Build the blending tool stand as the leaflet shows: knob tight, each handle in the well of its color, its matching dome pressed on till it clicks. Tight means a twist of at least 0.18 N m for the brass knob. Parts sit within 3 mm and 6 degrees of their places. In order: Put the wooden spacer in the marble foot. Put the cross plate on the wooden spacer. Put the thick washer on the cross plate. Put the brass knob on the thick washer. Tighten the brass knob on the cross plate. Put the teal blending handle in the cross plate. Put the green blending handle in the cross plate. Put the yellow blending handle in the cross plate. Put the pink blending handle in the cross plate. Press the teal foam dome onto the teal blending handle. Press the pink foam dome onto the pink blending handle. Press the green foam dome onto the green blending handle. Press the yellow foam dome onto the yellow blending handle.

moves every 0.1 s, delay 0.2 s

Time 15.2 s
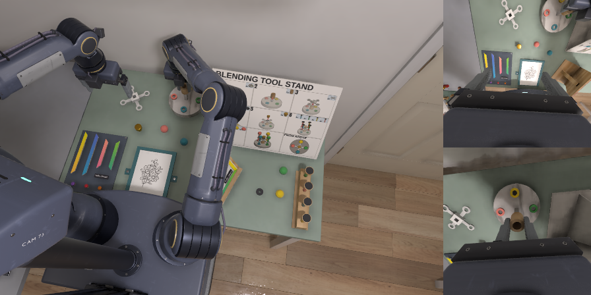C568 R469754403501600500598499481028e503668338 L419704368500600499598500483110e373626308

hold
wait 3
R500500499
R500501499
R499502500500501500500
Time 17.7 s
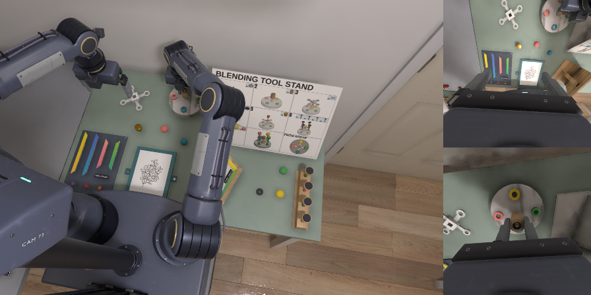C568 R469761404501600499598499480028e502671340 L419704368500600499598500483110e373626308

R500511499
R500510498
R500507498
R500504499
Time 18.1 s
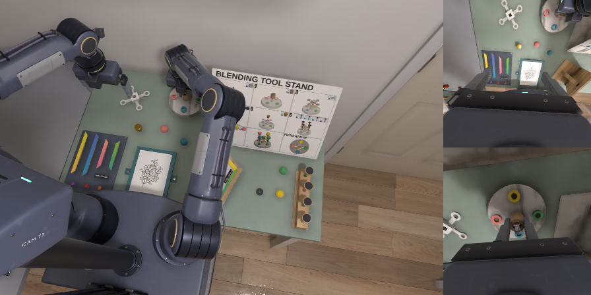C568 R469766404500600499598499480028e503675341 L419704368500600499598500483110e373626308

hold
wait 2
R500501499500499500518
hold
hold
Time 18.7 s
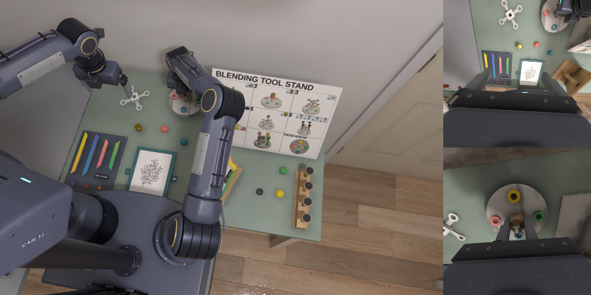C568 R469767403500600499598499481028e503676341 L419704368500600499598500483110e373626309

hold
hold
hold
R500497499
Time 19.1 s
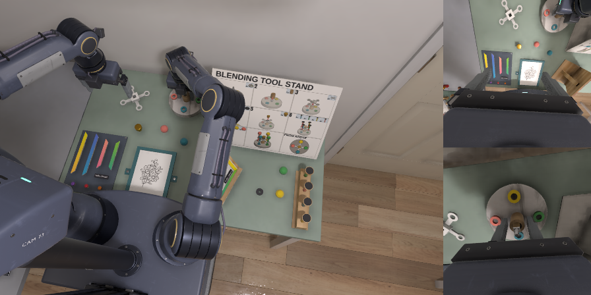C568 R469768403500600499598499481046e503676341 L419704369500600499598500483110e373626309

R500495499
R500491499
R500486499
R500481499
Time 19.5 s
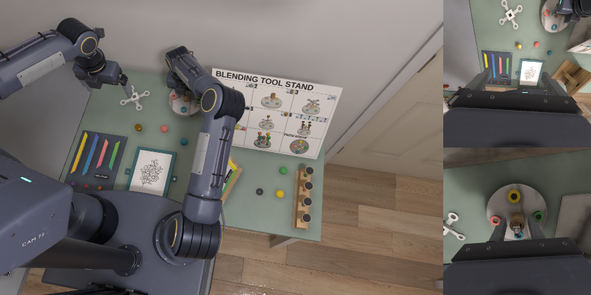C568 R469766403500600499598499481046e503675341 L419704368500600499598500483110e373626308

R500477498
R500477498
R500479499
R500484500
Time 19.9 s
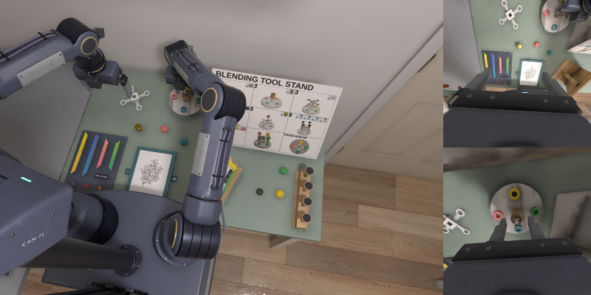C568 R469759403500600499598500481046e503672340 L419704368500600499598500483110e373626308

R500490500
R500494499
hold
hold
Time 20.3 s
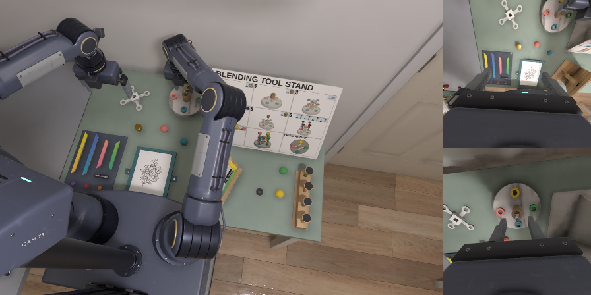C568 R469753403500600499598499481046e503669338 L419704368500600499598500483110e373626308

hold
R500494499
R500486499
R501474498
R501464496
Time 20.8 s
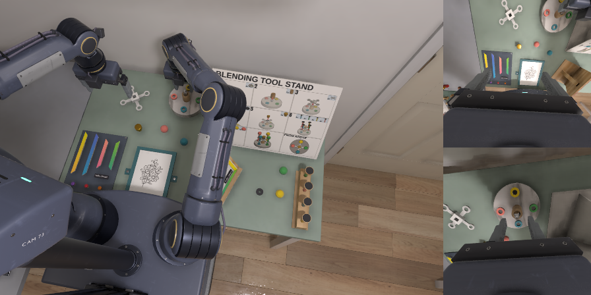C568 R469752403500600499598499481046e503668338 L419704368500600499598500483110e373626308

R502454493e505482488
R504450489
R512456479500501500500
R517466469
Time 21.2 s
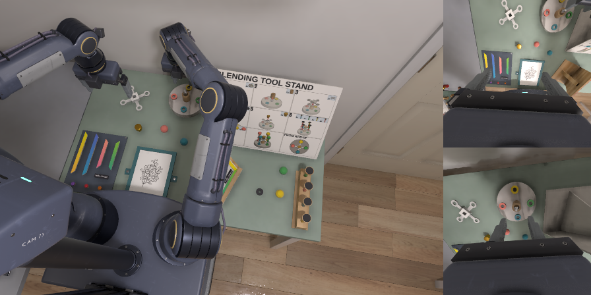C568 R469735402500600499598500481046e505659332 L419704368500600499598500483110e373626308

R525481461
R528492457500501500500
R530498456
R530499456499501500500
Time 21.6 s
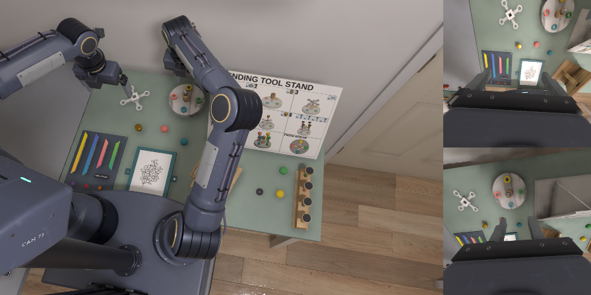C568 R476724391500600500598500480046e511650322 L419704368500600499598500483110e373626309

R531498455
R531497454
R530498455500501500500e514485456
R530499456
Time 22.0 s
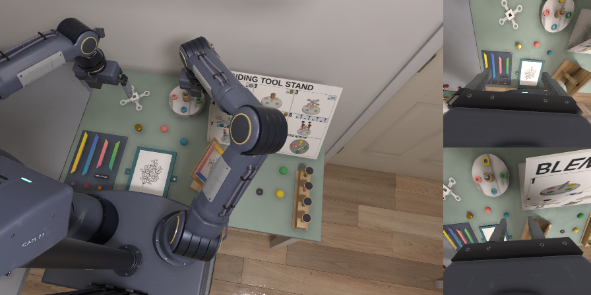C568 R490723370500600500598500479046e522638300 L419704368500600499598500483110e373626309

R530499457
R530498457499501500500
R530500457
R530501457500501500500
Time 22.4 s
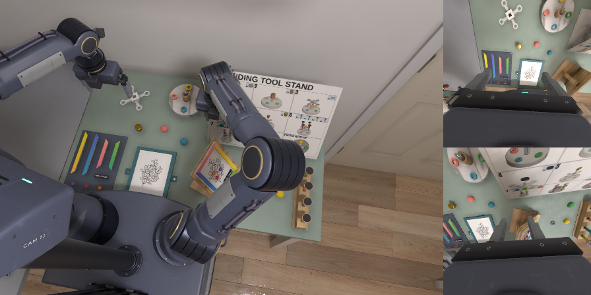C568 R501723353500600500598500478046e524633285 L420704368500600499598500483110e373626309

R529500457500501500500
R529501456
R530506458499501499500
R531514462
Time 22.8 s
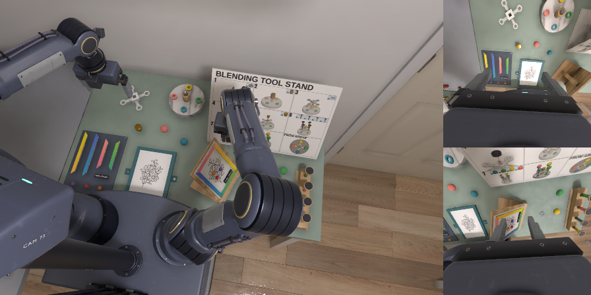C568 R515723333500600500597500477046e516627262 L420704368500600499598500483110e373626309

R530524467500501500500
R528532472
R526539477
R522544483
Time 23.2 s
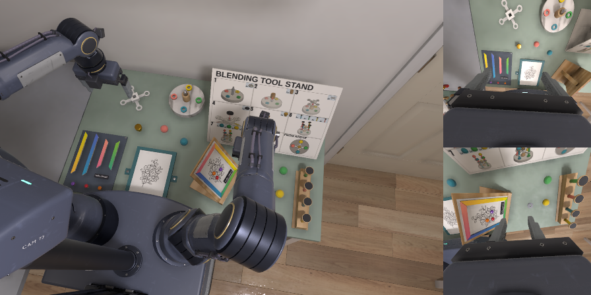C568 R526729319500600500597500476046e512625257 L419704368500600499598500483110e373626309

R516547488
R512548490
R506544494
R502540497
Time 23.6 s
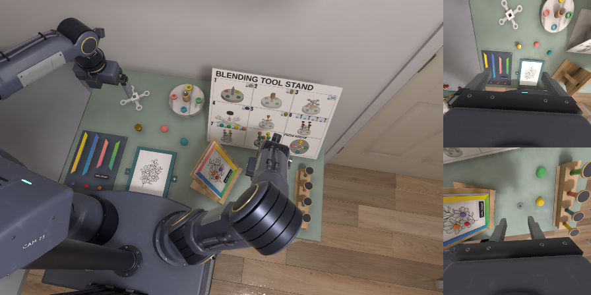C568 R536748312500600500597500475046e521628265 L420704368500600499598500483110e373626309

R499527499
R498516500
R499507499
hold
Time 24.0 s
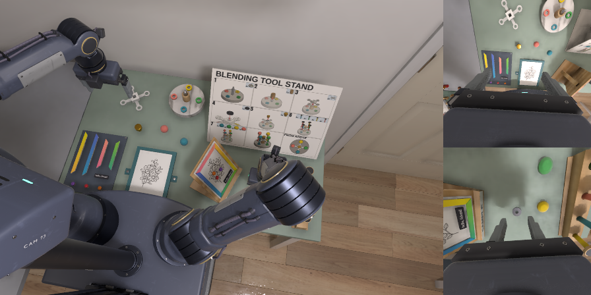C568 R538765310500600500597500475046e533636277 L420704368500600499598500483110e373626309

hold
R499499500
hold
L499500500500500500497
L499503503500498500500
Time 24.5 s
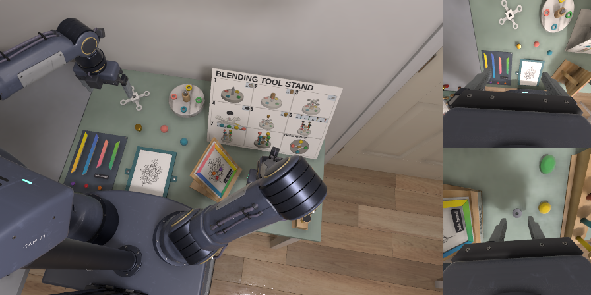C568 R537766310500600500597500475046e533637278 L420704368500600499598500483110e373626309

L498508507500496500489
L497516515500493500500
L496524523500490500489
L495530529500487500500
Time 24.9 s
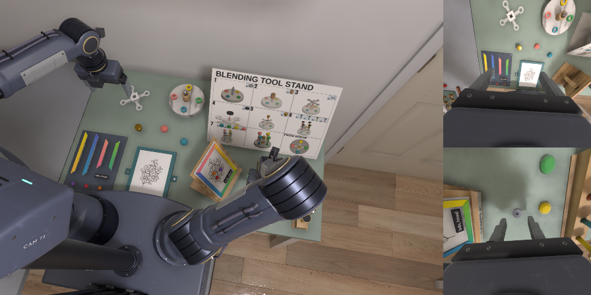C568 R537766310500600500597500475046e533637278 L419707371500600499599500486099e374627310

L494532532501485500488
L494534534501485500500
L494535534501484499488
L495535531501484499500
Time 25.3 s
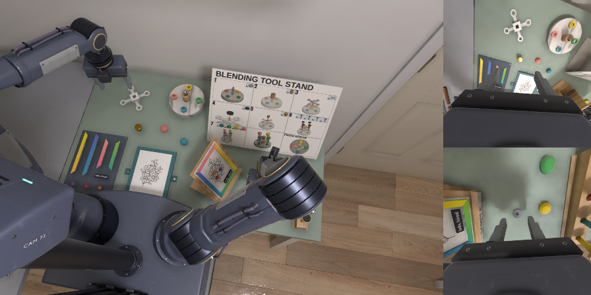C568 R537766310500600500597500475046e533637278 L418720384500600499600500506076e379630320

L496536529500483500493
L497539526500486500500
L497541523501490500494
L498544518501493500500
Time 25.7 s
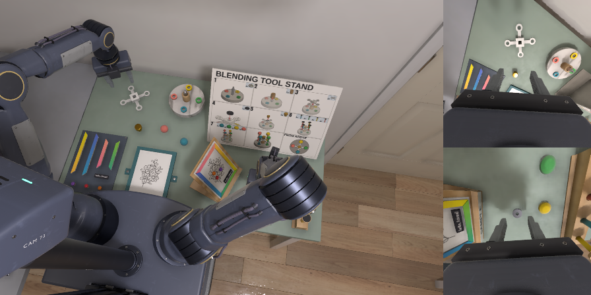C568 R537766310500600500597500475046e533637278 L416735397500600499596500529057e385638334

L498544515501495500496
L498543511501496500500
L497539508501497500500
L498527505501498499500
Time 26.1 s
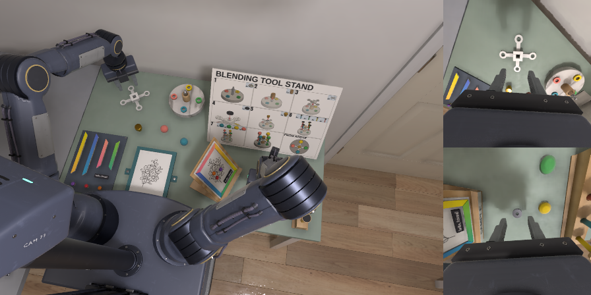C568 R537766310500600500597500475046e533637278 L416754405500600499592500539047e390649345

L499516502500498499500
L499506500
hold
hold
